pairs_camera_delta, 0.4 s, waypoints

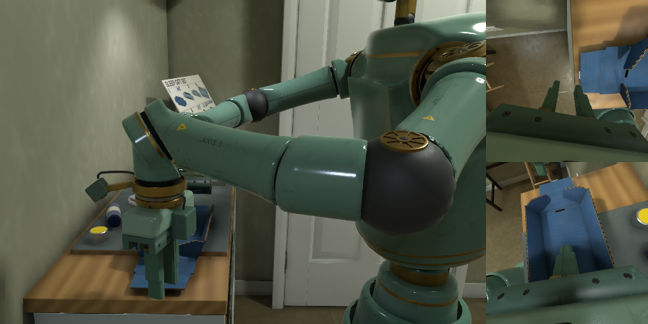R -123 123 762, -3 91 -41, -100 -3 2, 0. L -111 168 550, -2 97 26, 31 -24 92, 29. Base. Camera 349, 1 -96 -26

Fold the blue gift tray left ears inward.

R: position x=+0 y=+11 z=+4 rotation rx=+1.0 ry=+0.3 rz=-0.4 | L: position x=+0 y=+5 z=-2 rotation rx=+0.4 ry=-8.6 rz=-2.8 grip=-3 | base forward=+0 left=+0 turn_left=+0.0
